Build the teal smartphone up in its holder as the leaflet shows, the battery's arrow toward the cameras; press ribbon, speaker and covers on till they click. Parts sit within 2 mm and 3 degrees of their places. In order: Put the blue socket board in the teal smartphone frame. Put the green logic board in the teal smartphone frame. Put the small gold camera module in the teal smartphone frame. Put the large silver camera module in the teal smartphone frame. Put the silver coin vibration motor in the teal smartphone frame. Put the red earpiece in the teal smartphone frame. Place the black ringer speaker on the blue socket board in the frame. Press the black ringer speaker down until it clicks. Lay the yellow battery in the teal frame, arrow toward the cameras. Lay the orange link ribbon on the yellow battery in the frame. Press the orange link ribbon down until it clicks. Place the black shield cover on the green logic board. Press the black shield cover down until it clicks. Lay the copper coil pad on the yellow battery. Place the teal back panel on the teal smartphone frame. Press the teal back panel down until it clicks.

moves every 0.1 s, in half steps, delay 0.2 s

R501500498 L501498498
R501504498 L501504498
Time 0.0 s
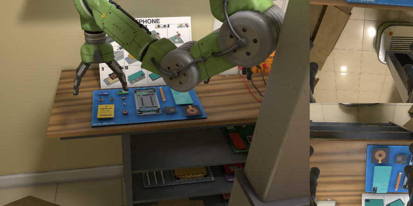C534 R561619464500600500402500482126t518426647i518574647m482574647r482426647e618583419 L461619445500600500598500518126t518574647i518426647m482426647r482574647e521579401

R501514498e500516500 L503514499e500516500
R501528498e500530500 L503528499e500530500
R503542499e501542498 L501540498e501540498
R503552499e501550498 L501550498e501548498
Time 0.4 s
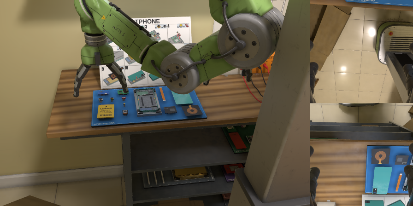C534 R561623464500600500402500482126t518426647i518574647m482574647r482426647e618587419 L461623445500600500598500518126t518574647i518426647m482426647r482574647e521582401

R501550498e501550498 L503550499e501550498
R501542498e500544500 L503542499e500544500
R503540499e501542498 L501540498e500542500
R503542499e501544498 L501542498e500542500
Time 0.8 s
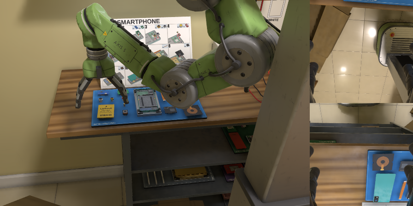C534 R561634464500600500402500482126t518426647i518574647m482574647r482426647e618597419 L461634445500600500598500518126t518574647i518426647m482426647r482574647e521593401

R502542497e501544498 L501542498e500542500
R501542498e500542500 L503540499e500542500
R503540499e500540500 L503538499e500542500
R503534499e500538500 L501534498e500540500
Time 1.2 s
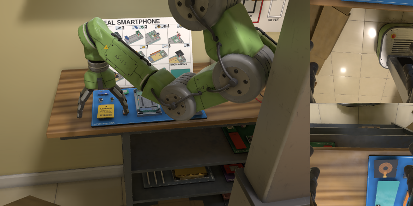C534 R561644464500600500402500482126t518426647i518574647m482574647r482426647e618606419 L461644445500600500598500518126t518574647i518426647m482426647r482574647e521602401

R501524498e497530501 L501524498e497532501
R501510498e500514500
hold
hold
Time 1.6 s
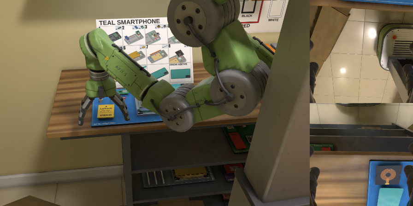C534 R561648464500600500402500482126t518426647i518574647m482574647r482426647e618612419 L461648445500600500598500518126t518574647i518426647m482426647r482574647e520608401

Re500502500 Le500502500
hold
L502500501
R507498495 L505498515502500501500
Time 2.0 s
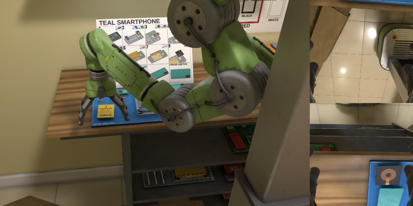C534 R561648464500600500402500482126t518426647i518574647m482574647r482426647e618612419 L461648445500600500598500518126t518574647i518426647m482426647r482574647e520608401

R516494488 L508494534504500500500
R529490482 L512488560508500502500
R538488478 L515484582511500501500
R542486475 L518482593512500502500
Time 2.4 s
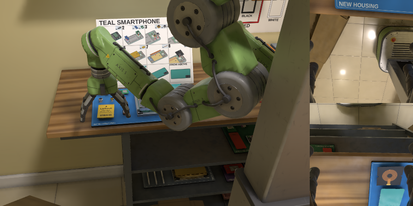C534 R566647461500600500402500482126t518426647i518574647m482574647r482426647e621612417 L463647455499600504598500518126t518574647i518426647m482426647r482574647e519608403

R543486474 L518480598514500503500
R543486474 L517480599514500503500
R542486475 L517482599515500502500
R542486475 L518482598515500502500
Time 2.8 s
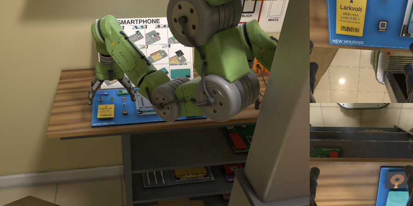C534 R574644457500600500402500482126t518426647i518574647m482574647r482426647e629609410 L466644474497599511598501518126t518574647i518426647m482426647r482574647e514606411

R541486473 L518482598514500503500
R541488473 L518482598514500503500
R540488474 L517482592512500502500
R531492481 L513486570511500501500
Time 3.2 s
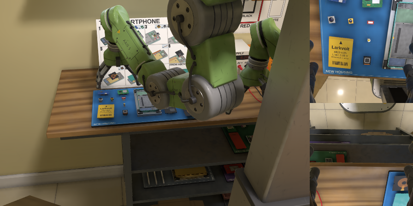C534 R583641451499600500402500482126t518426647i518574647m482574647r482426647e636606403 L470640499496598521598500518126t518574647i518426647m482426647r482574647e511604422

R520496489 L509490544509500500500
R509498492 L504494521
R503498495
hold
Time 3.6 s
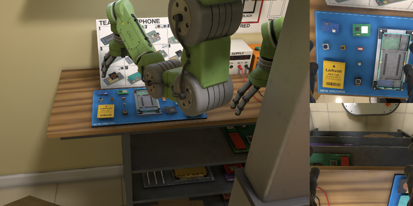C534 R587640449500600500402500482126t518426647i518574647m482574647r482426647e640605400 L471638507496597525598500518126t518574647i518426647m482426647r482574647e509602428

hold
hold
hold
hold
R502500497 L502496497
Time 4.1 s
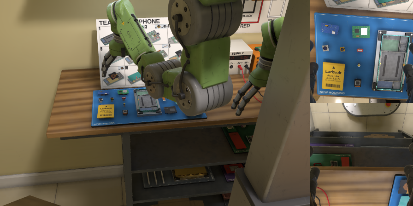C534 R587640449500600500402500482126t518426647i518574647m482574647r482426647e640605400 L471638507496597525598500518126t518574647i518426647m482426647r482574647e509602428

hold
hold
L501500498
L498502499t500497500i500503500m500503500r500497500
L491508504500502500500t500492500i500509500m500509500r500491500
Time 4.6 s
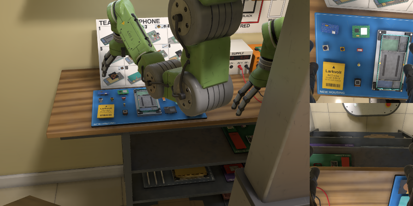C534 R587640448500600500402500482126t518426647i518574647m482574647r482426647e640605400 L471638507496597525598500518126t518574647i518426647m482426647r482574647e509602427

L479516509497504501500t500488500i500512500m500512500r500488500
L463528516496508500500t500489500i500511500m500511500r500489500
L450542522496510500500t500492500i500511500m500511500r500489500
L444550526496510500500t500494500i500511500m500511500r500489500
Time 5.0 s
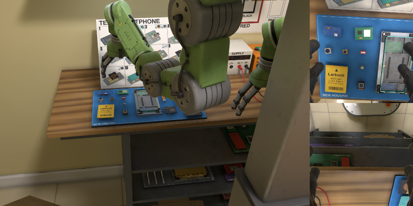C534 R587640448500600500402500482126t518426647i518574647m482574647r482426647e640605400 L465643510497597523599500514105t518561647i518439647m482439647r482561647e506602431

L441552526496510500500t500495500i500511500m500511500r500489500
L444552526495510502500t500495500i500511500m500511500r500489500
L450550522496510502500t500493500i500511500m500511500r500489500
L463540516499508502500t500492500i500511500m500511500r500489500
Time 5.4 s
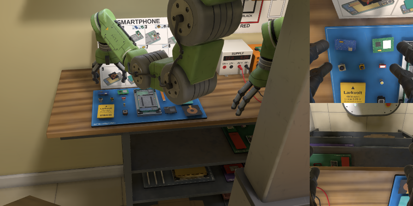C534 R587640448500600500402500482126t518426647i518574647m482574647r482426647e640605400 L453655516499598518600499506086t518554647i518452647m482452647r482548647e497600440

L480528507t500491500i500512500m500512500r500488500
L492514502t500491500i500512500m500512500r500488500
Lt500491500i500511500m500511500r500489500
Lt500491500i500505500m500505500r500495500
